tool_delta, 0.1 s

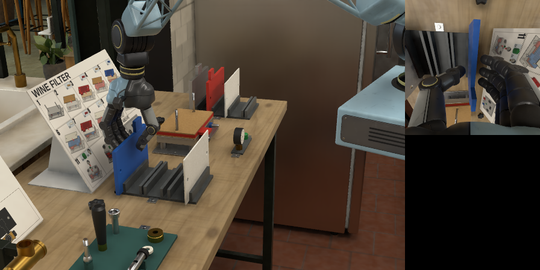R -199 566 1306, -10 99 4, -95 -11 30, 30, tips 0 -28 175, 30 26 178, 0 25 178, -30 26 178. Camera 684, -1 39 92, 100 2 0

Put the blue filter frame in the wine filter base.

R500500500500500500497t500502500i500497500m500497500r500497500
